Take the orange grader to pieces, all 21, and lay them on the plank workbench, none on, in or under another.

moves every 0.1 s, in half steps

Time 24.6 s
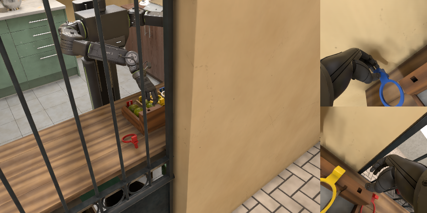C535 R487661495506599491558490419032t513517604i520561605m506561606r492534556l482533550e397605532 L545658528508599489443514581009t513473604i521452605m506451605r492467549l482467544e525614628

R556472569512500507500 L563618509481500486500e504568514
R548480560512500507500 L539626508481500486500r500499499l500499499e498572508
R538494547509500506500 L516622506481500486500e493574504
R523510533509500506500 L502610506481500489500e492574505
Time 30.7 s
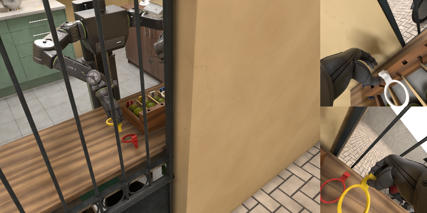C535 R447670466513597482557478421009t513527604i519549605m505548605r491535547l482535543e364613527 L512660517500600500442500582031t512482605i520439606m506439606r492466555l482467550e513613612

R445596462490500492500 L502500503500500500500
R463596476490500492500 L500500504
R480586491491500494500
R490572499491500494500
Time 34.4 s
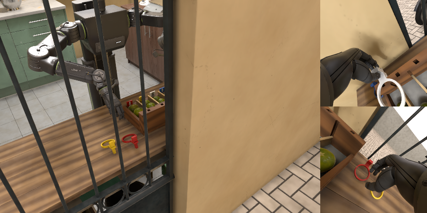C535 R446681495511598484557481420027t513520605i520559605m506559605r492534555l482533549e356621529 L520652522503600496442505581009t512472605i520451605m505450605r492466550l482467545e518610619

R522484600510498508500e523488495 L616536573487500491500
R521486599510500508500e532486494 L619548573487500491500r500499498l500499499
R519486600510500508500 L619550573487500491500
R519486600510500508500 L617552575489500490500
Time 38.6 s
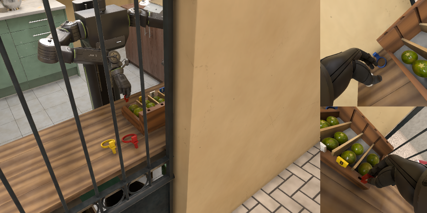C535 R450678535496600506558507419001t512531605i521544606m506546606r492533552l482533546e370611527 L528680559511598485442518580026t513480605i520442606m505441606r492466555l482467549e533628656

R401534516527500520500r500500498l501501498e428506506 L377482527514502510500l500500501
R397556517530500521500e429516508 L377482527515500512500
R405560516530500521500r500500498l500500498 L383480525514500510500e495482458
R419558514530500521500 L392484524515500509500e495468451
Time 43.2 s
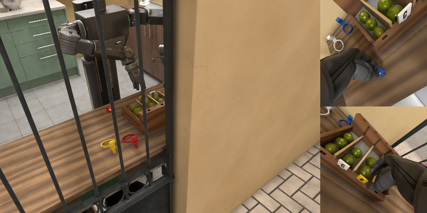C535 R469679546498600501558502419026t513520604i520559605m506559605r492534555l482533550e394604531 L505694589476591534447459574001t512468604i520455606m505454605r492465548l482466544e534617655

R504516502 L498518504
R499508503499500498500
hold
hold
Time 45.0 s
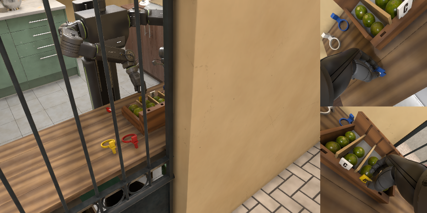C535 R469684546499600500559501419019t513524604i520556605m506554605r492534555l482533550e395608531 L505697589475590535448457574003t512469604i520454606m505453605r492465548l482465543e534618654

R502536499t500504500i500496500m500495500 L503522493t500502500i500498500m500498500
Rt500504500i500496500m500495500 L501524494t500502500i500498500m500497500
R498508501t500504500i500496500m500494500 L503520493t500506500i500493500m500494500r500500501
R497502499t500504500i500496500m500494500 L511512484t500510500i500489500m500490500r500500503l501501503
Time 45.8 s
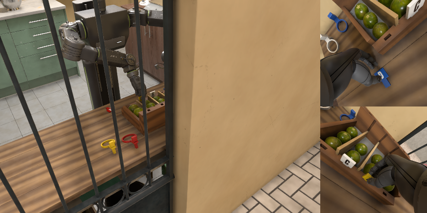C535 R470688545499600500559500419004t513530605i520547605m506546606r492534555l482533550e396611531 L509700584475590535448457574026t512480604i520442606m505442605r492467553l482467547e533620651

R497468502t500504499i500499500m499497499e496476500 L493436497487500491500r500500503l500500501
R494440502501498502500t501512497i499498499m499495499r500500499l500500499e486458500 L486426493486500490500r500500502l500500501
R484422498505494504500t501517494i499497497m499493497r500500498l501500498e467446497 L480418484485500488500l500500501
R454434484508486509500t501517494i498494497m499492496e437452491 L468422473485500488500l500500501
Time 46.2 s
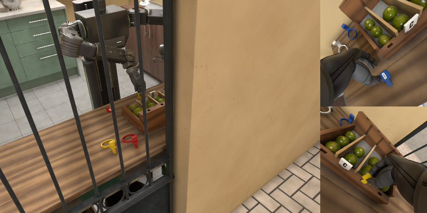C535 R469681545499600501559501420002t513532605i520547606m505545606r492534554l482533549e394605531 L507689582480594528446466577026t512480604i520441606m505441605r492467555l482467548e533615654

R419462474510480512500i498492497r500500498l501500498e405466485 L458430461485500488500l500500502
R391496463513476516500r500500498l501500498e382486483 L448446448485500488500
R377520460515474516500m500492496r500500498e373500487 L442460440485500488500
R374532460515474516500r500500498l500500498e372508494 L437472436484500489500e476482423
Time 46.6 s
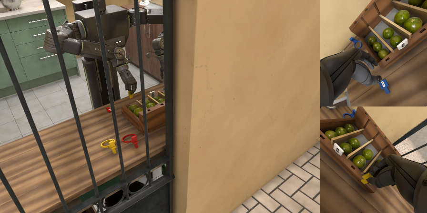C535 R454678540491599506568511428001t513532604i519547605m504545605r492534552l483533547e377601529 L500679574487597520444476579026t512480604i520441606m505441605r492467555l482467550e532611647

R374538462515474516500e375516502 L437482436484500489500e470472417
R375538464514476517500r500500498l500500498e375532509 L437488439484500489500e469474418
R376538463514476517500e375546516 L440490441484500489500e462472420
R379538464514474517500r500501498l500501498e380550525 L446492446484500489500e463472428
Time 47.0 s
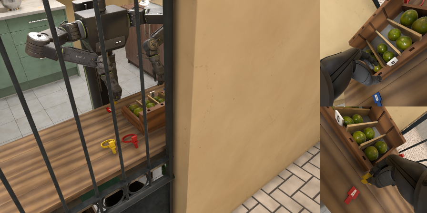C535 R434684534480597512576523439001t513532604i519546605m505545605r492534550l482533545e356606529 L491677563493599511442487581026t512480604i520441606m505441605r492467555l482467550e527607634

R382536464514474517500e397542528 L455498455484500489500e465480439
R394532468514474517500e416534528 L466508470485500491500
R409530473514474517500e441530523 L478518481487500491500
R432532480511478517500t500514495m500491496r500501499l500501499 L489524490490500495500
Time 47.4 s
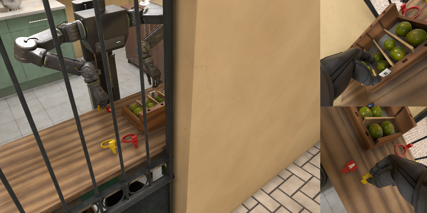C535 R415690528469594516581535453001t513532604i519546605m505545605r492535548l482534544e340612534 L484678557498600503442497581026t512480604i520441606m505441605r492467555l482467550e522605625

R451536486510480515500 L496522498
R472536494
R487530499 L499506503
R496518500
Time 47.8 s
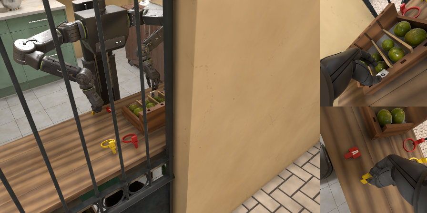C535 R409695526462591518583542462001t513531605i519546605m507545606r492536547l482535543e338615535 L484681556500600500442499581026t512480604i520441606m505441605r492467555l482467550e521608624

L499500503
hold
hold
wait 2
R502498503
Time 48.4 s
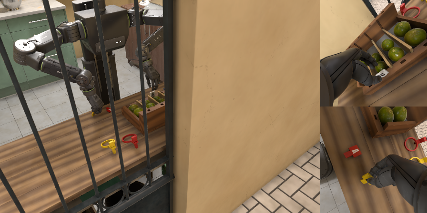C535 R409697526462591518582542462001t513531605i519546605m507545606r492536547l482535543e338615535 L484681556500600500442499581026t512480604i520441606m505441605r492467555l482467550e521608624

R503498505 L503498505
hold
hold
hold
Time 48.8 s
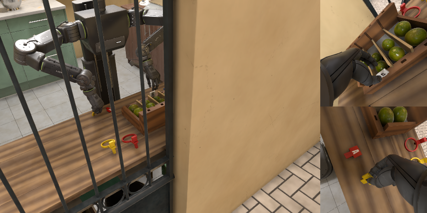C535 R409697527462591518582542462001t513531605i519546605m507545606r492536547l482535543e339615535 L484681556500600500442499581026t512480604i520441606m505441605r492467555l482467550e522608624

R501498502i499494497m498491494r499501499 L499500503
hold
hold
R501502502t500508498i500497499m499496498 L501522502t500495500i500506500m500505500
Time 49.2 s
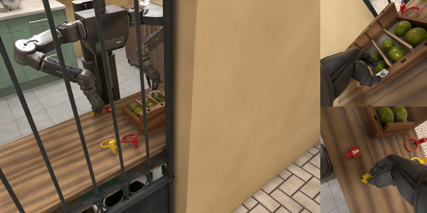C535 R409697526462591518582542462001t513531605i519546605m506544605r491536547l482535543e339615535 L484681556500600500442500581026t512480604i520442606m505442605r492467555l482467550e522608624

R503508501t499500500i500500501m500500501r501500500 L501540502499500498500
R506518501t500499500i500501501m500501501 L501546502t500495500i500506500m500505500
R507524500t500499500i499502500m501502500 L503538501t500496500i500507500m500505500
R507526500t500498499i500502499m500502499 Lt500496500i500506500m500505500
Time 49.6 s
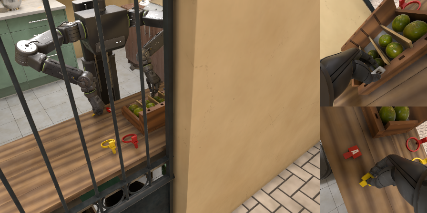C535 R410699526462591518582542462006t513529605i519548606m507547606r492536547l482535543e340616534 L484688556500600500442500581012t512474604i521450606m505448605r492467555l482467550e521612623

R509520499t500498499i500503499m500503499 L501510502t500496500i499507500m500505500
R520512494t500492499i500508500m500511499r499500502l500499502 Lt500496500i499507500m500505500e498494497
R531500489500498500500t500488499i500511500m499514499r500498505l500499504 Lt500495500m500505500
R528478489501494497500t500491500i500508500m499509500r500499503 Lt500495500i500502499m500506500
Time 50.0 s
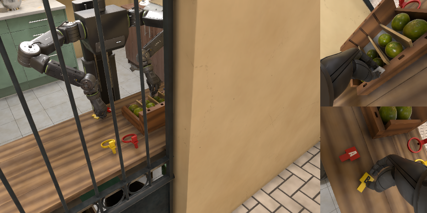C535 R413701525462591518583542463025t513520604i519557605m506558604r492535550l482534545e344617532 L485689556500600500442500581004t512470605i520454607m505454606r492467555l482467550e521612622

R520452494501488494500t500497500r500498505 L499498503t500497499i499505498m500502499
R517428501501478490500r500499504l501499504 L499490503t501492496i498508497m499503497r500499499l501500499
R524414504500468486500i501500500r500499504 L499480503t502486495i498510497m499506496r500500497l501500498
R542414506501460483500 L499462503t502485494i497511496m499507496
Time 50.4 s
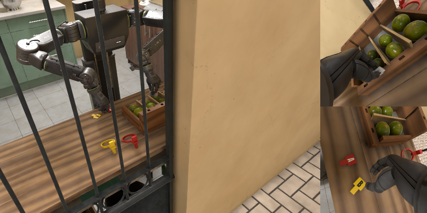C535 R417690524465593513589537474028t513519604i520559605m506560605r492534555l482533549e343614533 L484687556500600500442500581002t513469604i521455606m505455605r492466554l482467549e521611622

R560424509501458480500l500500501e522478493 L498448504501500502500l501500498
R579444511503458482500e547482484 L489440512508500505500r500500498l500500498
R590462511503458482500e561488480 L477446524515500509500r500500498e497448507
R596476509503458482500e571498478 L464476537520500513500i498509497r500500498l500500498e488454496
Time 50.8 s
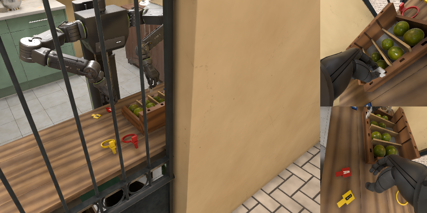C535 R430682525472596507596528497028t513519604i520559605m506560605r492534555l482533550e348611531 L482678558497600504442495581001t512469604i519456606m505455605r492467551l482467546e521606624

R599482510501458480500e575504480 L453512549522500516500r500500498e488478489
R599486510501458480500 L448540555524500518500e490506485
R600486512501458480500 L448552555525500517500r499499498l500499498e494522483
R600490512501458480500 L453552552525500517500
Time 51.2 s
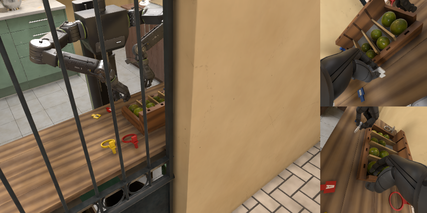C535 R446679526481598502596518521028t513519604i520559605m506560605r492534555l482533550e360612528 L474684567488598518443479579001t512469604i519456606m505455605r492466549l482467544e520604622

R600490512501458480500 L457548544525500517500
R599490510500458478500 L464544537524500518500
R596490509500458478500 L472542530522500516500r500499499l500499499
R586500509501458480500 L481538522519500514500
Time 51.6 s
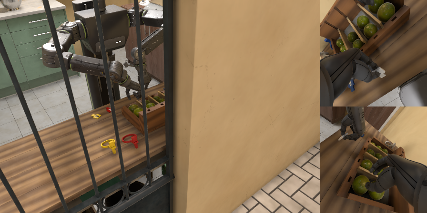C535 R463678527492600500590507544028t513519604i520559605m506560605r492534555l482533550e374616527 L468692573479593531446463575001t512469604i519456606m505455605r491465548l482466543e519609620

R572510508501460480500 L489534512514500510500
R548520507502470484500 L494528506
R525524505501482490500 L498522504
R509518503
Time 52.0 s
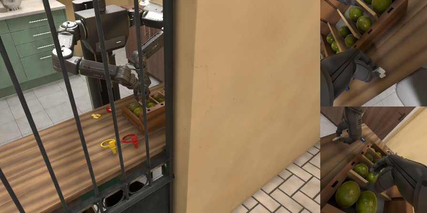C535 R471681528499600501582500558028t513519604i520559605m506560605r492534555l482533550e383623528 L467696574476591535447458574001t512469604i519456606m505455605r492465548l482465543e519613619

R501510502
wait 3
L498500501
hold
R498498501
hold
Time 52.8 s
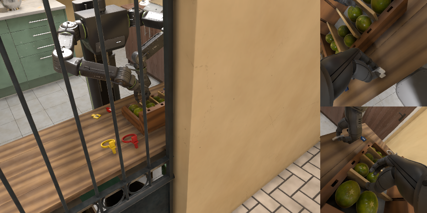C535 R471682528500600500581500558028t513519604i520559605m506560605r492534555l482533550e383624528 L467697574476591535447458574001t512469604i519456606m505455605r492465548l482465543e519614619

L499498503
R498500501
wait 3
R498522504t500504500i500496500m500496500e506504501 L500504500t501493498i499504499m500503499
R496542505 L502510499t499500500i500499500m500501500e498502497
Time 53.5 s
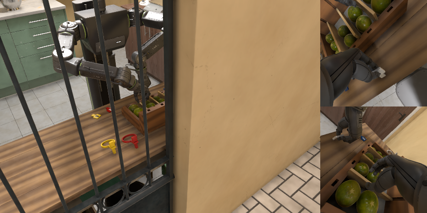C535 R471683528500600500581500558026t513520604i520558605m506559605r492534555l482533550e383624528 L467697574476591535447458574002t512469604i519456606m505454605r492465548l482465543e519614619

R495548503i500496500m500496500 L503518498t500501500m500499500
R497538502t500503500i500496500m500496500 L504524495t500501500i500498501m500498500
R498522501t500503500i500496500m500496500 L504526495t501501499i500495501m500497499
R499510503i500496500m500496500 L506522494t501502500m500497500
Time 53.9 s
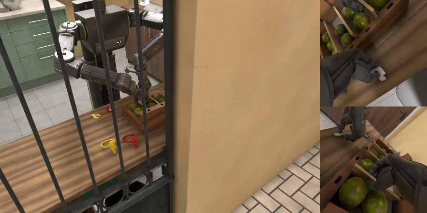C535 R471690528500600500581500558016t513524604i520553605m506553605r492534555l482533550e384627528 L467700573476591535447458574006t511472604i519454607m505452605r492465548l482465543e518615618

R499502503497500499500t500503500i500496500m500496500 L514512484t501508500i499488499m500492500r500501502l500500502
Rt500503500i500496500m500496500 L519502474t501513500i500486499m500489501r500501505l500501503
Ri500495500m500495500 L516486478497504499500t501510500m500492500l500502505
R499496503500500500500t500503500i500495500m500495500 L510470486496510500500t501503500i501495499m500496500
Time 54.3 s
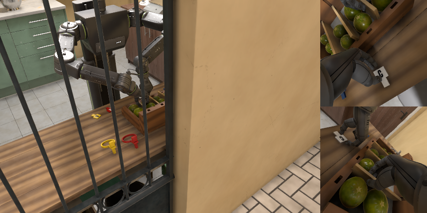C535 R471690528500600499581500558008t513528604i521548605m506549605r492534555l482533550e384627528 L470701570476591535448458574029t512483604i519441606m505442605r492466552l482466546e518616618

R499484503t500503500i499500500m499500500 L502460496493520500500t500498500i501500500r500500502l500500502
R498466501t500503501m500501500 L500458500491528501500t500497500r500500502l501500501
R498434501t500501500i499497499m500497499 L500458500489534502500i500501500l501500501e513472520
R496404505t500506498i499493498m500494498r500500499l500500499 L502460499489538502500r500500502l500500501e514470522
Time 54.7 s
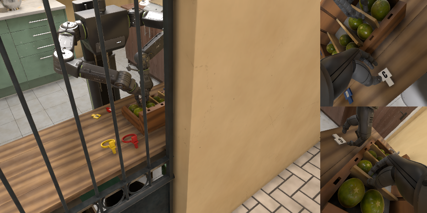C535 R471686528500600500581500558006t513530605i520548605m506548605r492534555l482533550e383625528 L470695569480592534458461582027t513481604i520441606m505441605r492466554l482467549e520612620

R489382516t501512495i499490497m499491497r500500497l500500498 L507462496488538503500l500500501
R481372526499500503500t501513495i498492498m499493497l501500498 L513464494488538503500l500500501
R472368520496500505500t500500501i501499501m500499501r500500501l500500501 L520470490488538503500
R462372503494500509500t500499502e472430501 L522474486489538502500
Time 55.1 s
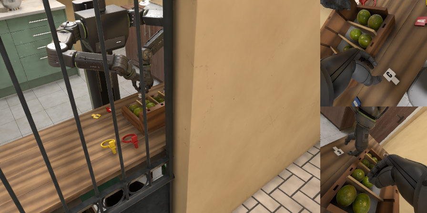C535 R468666530499600499582501558000t513535603i519542605m505541604r492534553l483533548e379615527 L472689567486594531478466592027t513481604i520441605m505441605r492466555l482467550e522609625

R436410475493498512500e456448502 L527478483488538500500
R411454450493500512500t500503501e443470501 L527482483487538501500
R393498433493500512500t500504499i499498499m500498499e433496500 L529484482487538501500
R386522423493500512500t501510496i498495498m500495498r500500498l500501498e430508502 L529486482488538503500
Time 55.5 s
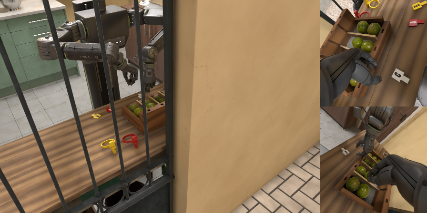C535 R456656524494600494581508558000t513535605i521542605m505542605r492534555l482533550e369608527 L477686564492596527499472596027t513481604i520441605m505441605r492466555l482467550e524608629

R383538421493500514500t500504498i499498499m500497499l501500498e434514505 L531486482489538502500
R384542423493500514500i499498499r500500497l501500498e438514507 L531486482488538503500
R384544423491500513500l500500498 L531486482487538501500
R384544423491500513500 L530486483487536501500
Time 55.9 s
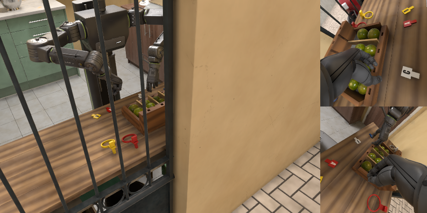C535 R437662511487599490581516557000t513535604i520542605m505541605r492534552l482533547e358610528 L482684561496597523520479596027t513481604i520441605m505441605r492466555l482467550e526608632

R384544423491500513500r499501499l500501499 L530486483487538501500
R384544423490500514500 L530486483489538502500
R386544423490500514500e464508511 L530488483489538502500
R386544423490500514500e474500507 L532488484488538503500e504520507
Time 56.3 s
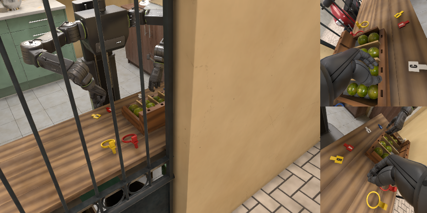C535 R419669498481597486579524556000t513535604i520542605m505541605r491534551l482534546e350613530 L487682557499599517540485590027t513481604i520441605m505441605r492466555l482467550e528611634

R386544423491500513500e480500506 L532488484488538503500e503522505
R384544423491500513500e484504505 L531486482487538501500
R386546426491500513500 L530486483487538501500
R391548427490500514500 L530486483487538501500
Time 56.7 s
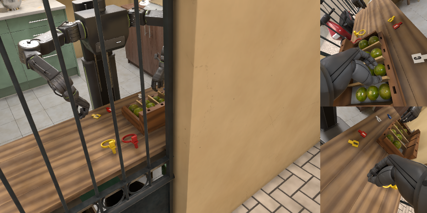C535 R400676485475595482578531555000t513535604i520542605m505541605r491534551l482534546e346614532 L492680554501599510559491580027t513481604i520441605m505441605r492466555l482467550e528614635

R409554440490500514500 L531488485488538503500
R429564453490500514500 L532490484488538503500
R453566471491500513500 L531500485489536502500
R473564484492498510500 L526512488489534502500
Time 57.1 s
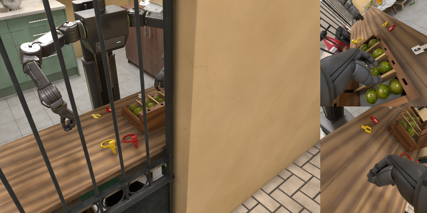C535 R388685476469593478576538553000t513535604i520542605m505541605r491534551l482534546e347618531 L497679551500600504573497568027t513481604i520441605m505441605r492466555l482467550e528619635

R488552496 L516520492493524500500
R496538500496500505500 L509520496
R499522503 L503514501
R499510503498500501500
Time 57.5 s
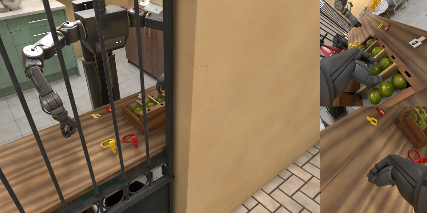C535 R385693475466591476574542553000t513535604i520542605m505541605r491534551l482534546e348621531 L500682549500600500581499558027t513481604i520441605m505441605r492466555l482467550e527623633

hold
hold
hold
R502488503t500502499i500499500m500500499 L502524503498500501500t500495500i500505500m500505500
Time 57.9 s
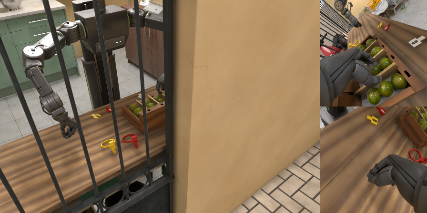C535 R385694475466591475574542553000t513535604i520542605m505541605r491534551l482534546e348621531 L500682549501600500581499558027t513481604i520441605m505441605r492466555l482467550e527623633

R506480506t500495500i501506501m500507500r500500502l500500501 L502544503
R519472514t500488501i501512501m500513501r500499504 L502550503i500505500m500505500
R535472525501500497500t500485500i500516500m500513500l500500501e503482498 L502538503t500496500i500505500m500505500e494520490
R555476538504500495500m500512500r500500502l500500501 L502522503i500505500m500505500e496508493
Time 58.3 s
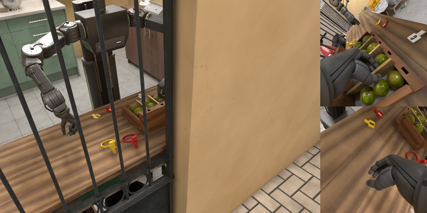C535 R389690477466591475574542553019t513523605i521555606m506554605r491533555l482534547e348619531 L500690549500600500582500558014t513475604i520448606m505448605r492466555l482467550e526627632

R571480547506500491500m500507500r500500501l500500501 Lt500496500i500505500m501505500
R582482554508500490500l500500501 L499502503t500496500i500506500m501505500
R586482556508500490500l500500501 Lt500496500i500506500m500503500
R589484557508500490500 Lt500496500i500501499m500500499
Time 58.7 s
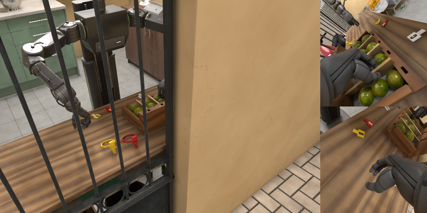C535 R402688485471593479576536554027t513519604i520559605m506559605r491533555l481534549e349618530 L500690549500600500581500558006t513471605i520453606m506452606r492466555l482467550e526627632

R590484559507500488500e527494490 L500496504t500496500
R590484559507500488500 L500484504t500496498i499505498m500504498
R588484560507500488500 L499466503t501491497i499509498m499508498r500500498l500500498
R588484560508500490500 L499436503t501487495i498512497m499510497l501500498
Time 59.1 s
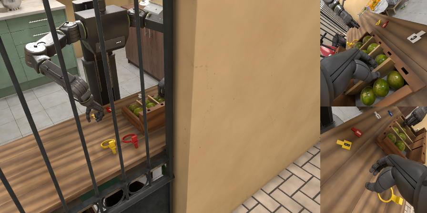C535 R417686494476596482578529556027t513519604i520559605m506559605r491533555l481534549e353617529 L500688549500600500581500558004t513470604i521453606m505453606r492466554l482467549e526627632

R588484560508500490500 L500408504r500500497
R588484560508500490500e530504495 L492386517t502486495i497509496l501499498e511440517
R588484560507500488500e544498491 L487380532502500499500r500500498e516434528
R588484560509500487500e547494491 L496404557504500495500i498508497m499507496r500500498l500500498e519440547
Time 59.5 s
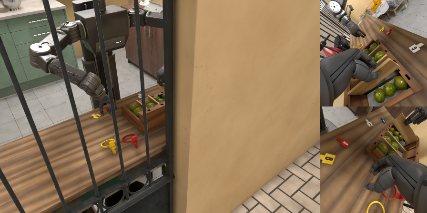C535 R432683503482597486579523557027t513519604i520559605m506559605r491533555l481534549e359617528 L499670552501600500581500558003t512470604i519454605m505454606r492466552l483466547e528618636

R590484559509500487500e551498494 L518440579508500490500e521456558
R589486557507500488500e554500496 L541484600510500486500i499508497r500500498l500500498e524478577
R590484559508500490500 L555512612512500485500e522488586
R588484560508500490500 L562530619514500484500m500506497r500500498l500499498
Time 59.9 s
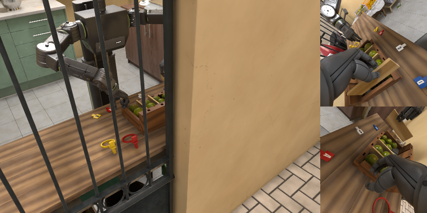C535 R445681511487599490580516557027t513519604i520559605m506559605r491533555l481534549e367616527 L504667565507600504581492558003t512470604i520455606m504454605r492466550l482466545e532612648

R587484558507500488500 L564536621514500484500
R586484556507500488500 L564540621514500484500
R583486556507500488500 L564540621514500484500t502485494r500499499l500499499
R579488552509500487500e554504503 L565540620514500484500
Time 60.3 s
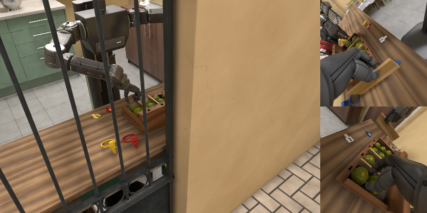C535 R461679522493600495581509558027t513519604i520559605m506559605r491533555l481534549e376617527 L516673587517598511579480557003t512470604i520455606m505454606r492466548l482465543e534614664

R570492545507500488500e551506505 L565540620514502484500
R552504533507500488500 L564542618514500484500
R535516525506500491500 L558544612514500484500r500499499
R520522516505500492500 L547552596514500484500
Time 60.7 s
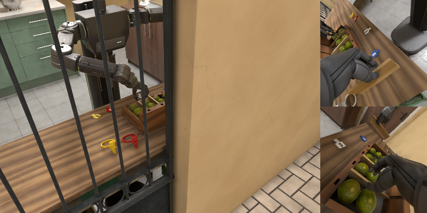C535 R470680527498600499581502558027t513519604i520559605m506559605r491533555l481534549e382619528 L527680606525595518577469556003t512470604i520455606m505454606r492465547l482465543e533616679

R507522507 L535562573514500484500
R501514502 L522566545512500485500e500508507
R498508501 L512562526510500486500
L503548512
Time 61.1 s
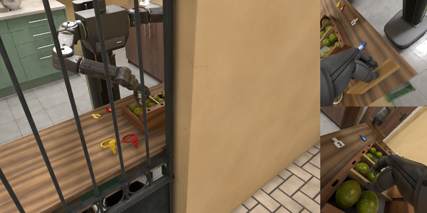C535 R471682528500600500581500558027t513519604i520559605m506559605r491533555l481534549e383621528 L532691613533592524574460553003t512470604i520455606m505454606r492465547l482465543e532617684

L499536506
L498520504
hold
hold
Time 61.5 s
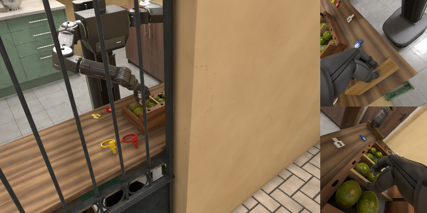C535 R471682528500600499581500558027t513519604i520559605m506559605r491533555l481534549e383621528 L532694614534591524574458553003t512470604i520454606m505454606r492465547l482465543e532618682

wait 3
L497498499
L494498499
hold
hold
L497498499
